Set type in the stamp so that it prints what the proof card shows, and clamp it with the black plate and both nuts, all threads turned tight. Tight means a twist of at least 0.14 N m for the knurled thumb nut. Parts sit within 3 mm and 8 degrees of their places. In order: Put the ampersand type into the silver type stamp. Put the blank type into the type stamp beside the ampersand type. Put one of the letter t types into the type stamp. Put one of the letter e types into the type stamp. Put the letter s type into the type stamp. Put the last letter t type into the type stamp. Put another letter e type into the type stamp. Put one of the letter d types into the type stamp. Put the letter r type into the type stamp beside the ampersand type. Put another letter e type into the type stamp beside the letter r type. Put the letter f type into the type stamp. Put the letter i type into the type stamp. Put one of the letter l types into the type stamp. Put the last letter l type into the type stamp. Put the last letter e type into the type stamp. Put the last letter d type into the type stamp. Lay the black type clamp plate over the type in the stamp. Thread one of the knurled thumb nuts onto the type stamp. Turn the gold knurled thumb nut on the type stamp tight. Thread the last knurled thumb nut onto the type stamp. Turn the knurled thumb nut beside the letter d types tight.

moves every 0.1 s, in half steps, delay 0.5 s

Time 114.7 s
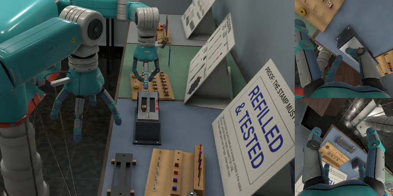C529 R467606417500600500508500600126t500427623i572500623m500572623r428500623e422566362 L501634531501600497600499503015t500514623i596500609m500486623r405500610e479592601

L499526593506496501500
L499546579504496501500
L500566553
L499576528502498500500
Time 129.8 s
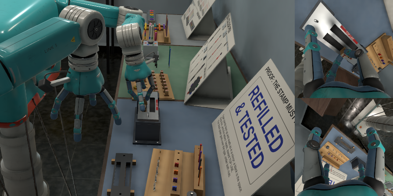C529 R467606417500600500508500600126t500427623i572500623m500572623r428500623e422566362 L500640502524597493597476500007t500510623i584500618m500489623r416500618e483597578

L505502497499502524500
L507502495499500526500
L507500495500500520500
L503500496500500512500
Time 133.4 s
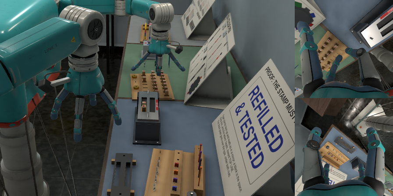C529 R467606417500600500508500600126t500427623i572500623m500572623r428500623e422566362 L513634547501600496497496400015t500514623i592500612m500485624r408500612e475590609

L518532566502592498500
L515556552502584500500r496500497
L510572534502568500500
L503572517502542500500
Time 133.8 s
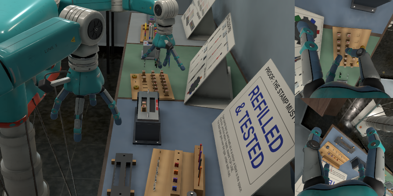C529 R467606417500600500508500600126t500427623i572500623m500572623r428500623e422566362 L518635564501600498434499425015t500514623i592500612m500485624r410500613e470588618

L499556508500516498500r497500497
L498528502r497500497
L498506500500500500500r497500497
hold
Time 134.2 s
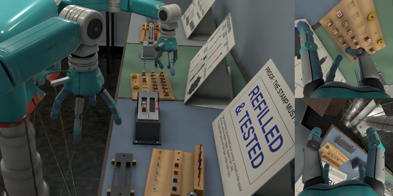C529 R467606417500600500508500600126t500427623i572500623m500572623r428500623e422566362 L522647578500600500401499485015t500514623i592500612m500485624r408500612e465592623

hold
L496506497t500502500m500499500
L494518497
L496520499
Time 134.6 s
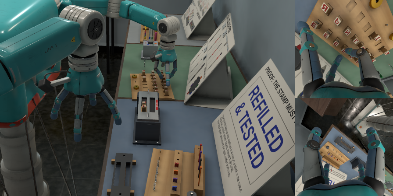C529 R467606417500600500508500600126t500427623i572500623m500572623r428500623e422566362 L522655579500600500400500492015t500514623i592500612m500485624r407500612e465596623

L498512500
L498504500
hold
L498496502i504500496
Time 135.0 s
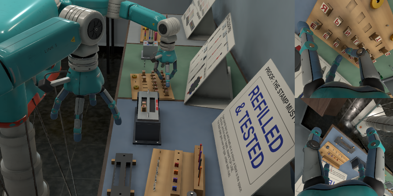C529 R467606417500600500508500600126t500427623i572500623m500572623r428500623e422566362 L522657579500600500400500492016t500515623i592500612m500485624r407500611e465596623

hold
Li505500495
Li502500498
Lt500494500i504500497m500506500
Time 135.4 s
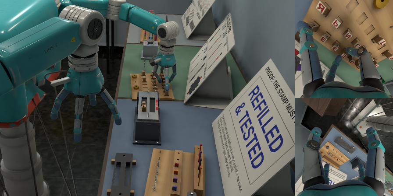C529 R467606417500600500508500600126t500427623i572500623m500572623r428500623e422566362 L521660578500600500400500492018t500516623i592500612m500485624r407500611e465598623

L500496500
L502496502t500494499m500507499
L500494500t500496499
L500492500t500496497i501500499m500507496r498500498
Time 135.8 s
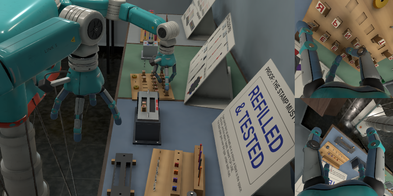C529 R467606417500600500508500600126t500427623i572500623m500572623r428500623e422566362 L521660579500600500400500492018t500516623i593500611m500485624r407500611e464598623

Lt500493496i499500501m500512493r499500500
L500488500t500490495i496500504m500515491r503500502
L498470500t500490495i494500505r505500504
L498448500500494498500i494500505r505500504
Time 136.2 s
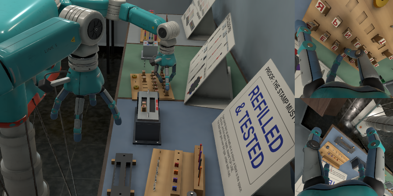C529 R467606417500600500508500600126t500427623i572500623m500572623r428500623e422566362 L521660579500600500400500492009t500511624i595500610m500488624r407500611e465598623

L496424499498478498500i495500504r505500504
L495410495498458498500i496500503r505500503
L494416480497434495500
L488432465497418495500
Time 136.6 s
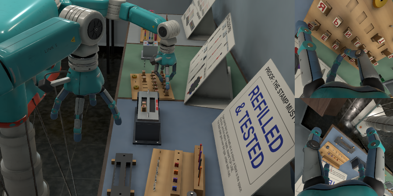C529 R467606417500600500508500600126t500427623i572500623m500572623r428500623e422566362 L522657579500600500400500492007t500510623i591500613m500490623r409500613e465596623

L483450450495414495500i498500501m500513493r504500502
L479464439493412495500r506500503
L479476431491412494500
L477486428491412496500i498500501r505500503
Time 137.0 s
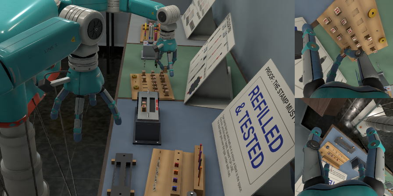C529 R467606417500600500508500600126t500427623i572500623m500572623r428500623e422566363 L521642578502600499405502469007t500510623i587500616m500490623r415500617e464591624

L475492428491412496500i497500502r505500502
L475496428489412496500
L475498426487412495500
L475498426486414497500
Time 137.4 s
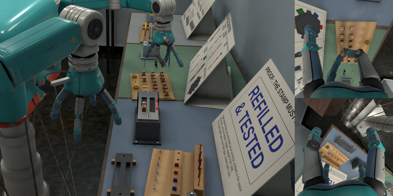C529 R467606417500600500508500600126t500427623i572500623m500572623r428500623e422566363 L518633566507600498443502418007t500510623i584500618m500490623r419500619e466587622

L477498426486414497500
L476498424484412497500
L475498426482412497500
L475498428480414498500
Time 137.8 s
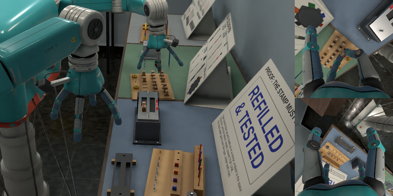C529 R467606417500600500508500600126t500427623i572500623m500572623r428500623e422566363 L513632550512599496505496400007t500510623i582500619m500490623r425500622e471589616

L473496428480414498500
L471498425480416498500
L471504419482426499500e517508432
L474512422486444499500e515500434
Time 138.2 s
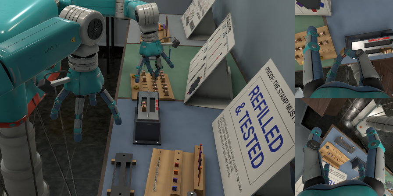C529 R467606417500600500508500600126t500427623i572500623m500572623r428500623e422566363 L508632532518598495570483431007t500510623i581500620m500490623r425500622e478593603

L481520441492468500500
L488522465
L494512487
hold
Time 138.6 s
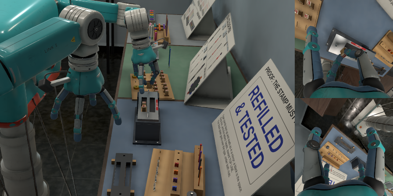C529 R467606417500600500508500600126t500427623i572500623m500572623r428500623e422566363 L503633517523597493595477480007t500510623i581500620m500490623r425500622e481596593

hold
L499504496
L501512492
L501512494
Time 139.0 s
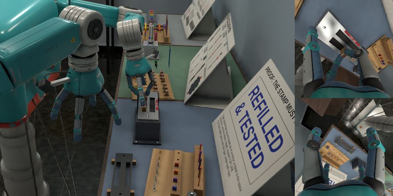C529 R467606417500600500508500600126t500427623i572500623m500572623r428500623e422566363 L500637506524597493597476500007t500510623i581500620m500490623r425500622e483598581

L498508498
L494504499
L490500498499500504500
L494498499500500512500
L502500498500500520500
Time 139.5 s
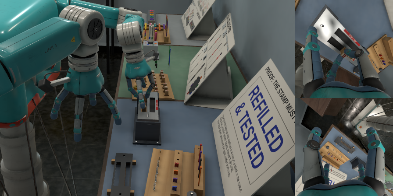C529 R467606417500600500508500600126t500427623i572500623m500572623r428500623e422566363 L500639505524597493597476500007t500510623i581500620m500490623r425500622e483599580

L507502497499500524500
L507502495499500526500
L505500495500502520500
L505500497500502512500
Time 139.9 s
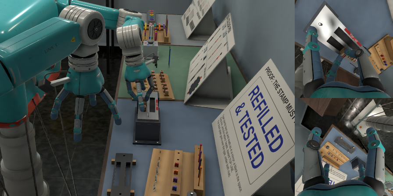C529 R467606417500600500508500600126t500427623i572500623m500572623r428500623e422566363 L499641505522597493598478500007t500510623i581500620m500490623r425500622e483600580

hold
L500496500
hold
hold
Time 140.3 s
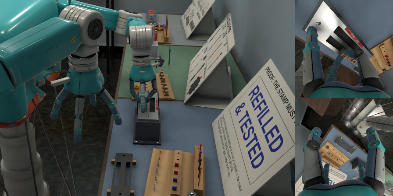C529 R467606417500600500508500600126t500427623i572500623m500572623r428500623e422566363 L500642504503600493600497500007t500510623i581500620m500490623r425500622e483601577

L498496500t500495497m500507497
L498496500500500498500t500501500m500501500
Lt500502500m500499500
L498496500501500496500t500503500m500497500
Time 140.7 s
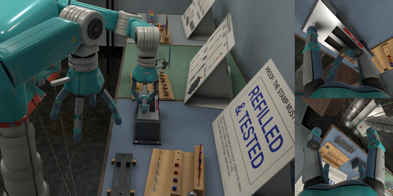C529 R467606417500600500508500600126t500427623i572500623m500572623r428500623e422566363 L501642503500600493600500499007t500510623i581500620m500490623r425500622e483601576

Lm500497499
L498494502i501500499r499500499
L500490502t500501500i506500496r491500496
L500486502i508500494r486500492
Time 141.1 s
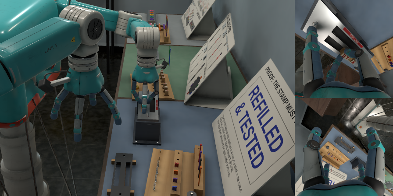C529 R467606417500600500508500600126t500427623i572500623m500572623r428500623e422566363 L501642503500600493600500499008t500511623i581500620m500489624r425500622e483601576

L498482500i510500493
L497478504i510500493r487500491
L498472520i508500494
L500468543r493500495
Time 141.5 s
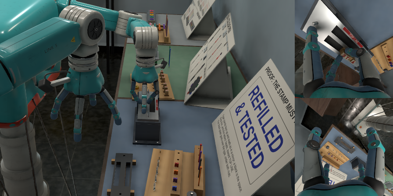C529 R467606417500600500508500600126t500427623i572500623m500572623r428500623e422566363 L501642503502600493600498499014t500514623i581500620m500486623r425500621e483600577

L499474569502498500500i502500498e496476562
L497482589e488474585
L497488599504498503500r499500499e481480590
L497494601506498503500i502500498
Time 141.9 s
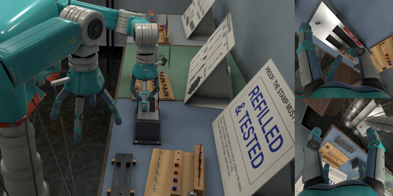C529 R467606417500600500508500600126t500427623i572500623m500572623r428500623e422566363 L501639504502600493600498499015t500514623i593500612m500486623r409500613e483598578

L497498601506498501500i503500497
L499498600504498501500
L497498599504496501500
L496496599506496501500i502500498
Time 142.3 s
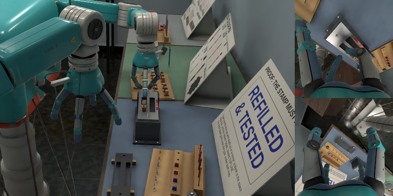C529 R467606417500600500508500600126t500427623i572500623m500572623r428500623e422566362 L501634518502600494600498500015t500514623i595500610m500486623r404500609e482595590

L497494601506498501500
L499496604506498501500
L498496606
L499496602504498501500
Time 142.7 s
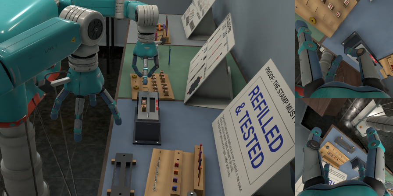C529 R467606417500600500508500600126t500427623i572500623m500572623r428500623e422566362 L501634542501600497600499502015t500514623i594500610m500486623r404500608e473592613

L497500601506496501500i502500498
L497506601506496501500
L497522599504498501500
L495540591504498501500i502500498
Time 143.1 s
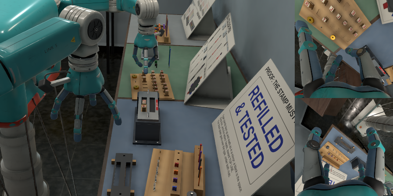C529 R467606417500600500508500600126t500427623i572500623m500572623r428500623e422566362 L500634565501600501600499504015t500514623i594500611m500486623r404500608e461589628

L496560564504498501500
L497574538504498501500
L499566516i502500498
L499550504
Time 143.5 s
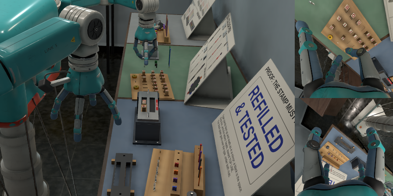C529 R467606417500600500508500600126t500427623i572500623m500572623r428500623e422566362 L500635584500600504600500507015t500514623i593500611m500486623r404500608e451585636

L498526500500500498500i502500498
Li502500498
hold
Li503500497
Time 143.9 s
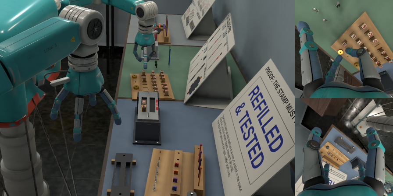C529 R467606417500600500508500600126t500427623i572500623m500572623r428500623e422566362 L499650600499600507600501508015t500514623i592500612m500486623r404500608e444589641

L500498500t500502500m500498500
L500508500
L500520498
L500520498
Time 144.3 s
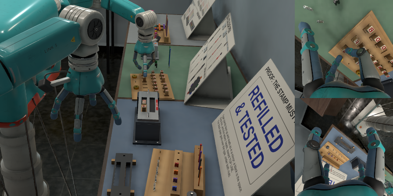C529 R467606417500600500508500600126t500427623i572500623m500572623r428500623e422566362 L499655600500600507600500508015t500514623i590500614m500486623r404500608e444590641

L500514500
hold
hold
hold
Lt500495500i507500494m500505500
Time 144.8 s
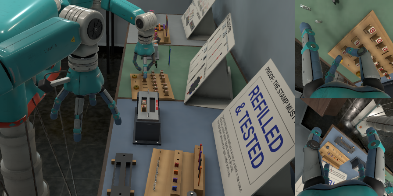C529 R467606417500600500508500600126t500427623i572500623m500572623r428500623e422566362 L500658600499600507600500508019t500516623i590500614m500484623r404500608e444592640

L500496500
Lt500494500i506500495m500505500
Lt500494500m500505500
Lt500496500m500501500
Lt500497498m500506497r501500501
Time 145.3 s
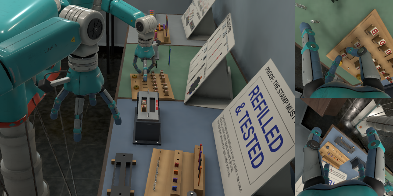C529 R467606417500600500508500600126t500427623i572500623m500572623r428500623e422566362 L500660600500600507600500508019t500516623i590500614m500484623r404500608e444593640

Lt500494495i498500502m500511493r504500504
L498498500t500492494i494500505m500515491r505500504
Li493500506r505500504
L498494500t500491495i494500505m500512493r505500504
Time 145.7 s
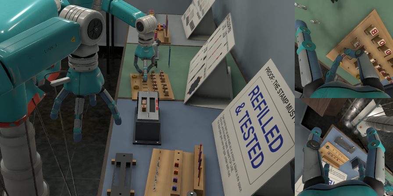C529 R467606417500600500508500600126t500427623i572500623m500572623r428500623e422566362 L500660600500600507600500508010t500511624i595500610m500488624r404500608e444593640

Li495500504m500512494r505500504
L500492500i495500503r506500504
L500484500
L500466500i498500502r506500504
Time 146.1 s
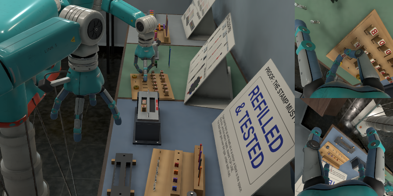C529 R467606417500600500508500600126t500427623i572500623m500572623r428500623e422566362 L500660600500600507600500508007t500510623i593500612m500489622r407500612e444593640

L500442498i495500503r506500503
L498418498
L497408485499502496500
L495410460495502493500i497500501r505500502
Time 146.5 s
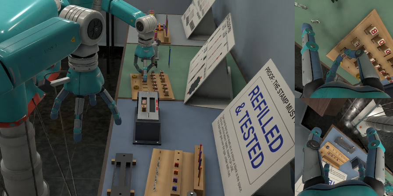C529 R467606417500600500508500600126t500427623i572500623m500572623r428500623e422566362 L500659600499600507600500508007t500510623i586500617m500489623r414500616e444592640

L496428436495502493500
L500450413495504493500i498500501
L501472398495504493500i496500502
L499488396495502493500
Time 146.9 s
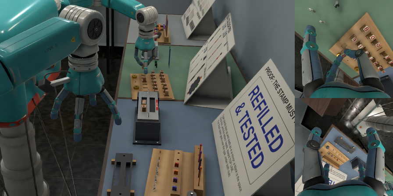C529 R467606417500600500508500600126t500427623i572500623m500572623r428500623e422566362 L500646599500600507600499508007t500510623i582500619m500489623r420500620e444586641

L497494396496502491500
L495498395496504491500
L498498394494504491500
L500496394494504491500
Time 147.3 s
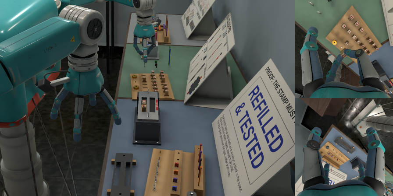C529 R467606417500600500508500600126t500427623i572500623m500572623r428500623e422566362 L500633583506600503600494505007t500510623i579500620m500489623r424500621e452585636

L497496396496502491500
L495496397496502491500
L495498397496504491500
L496500393496504491500
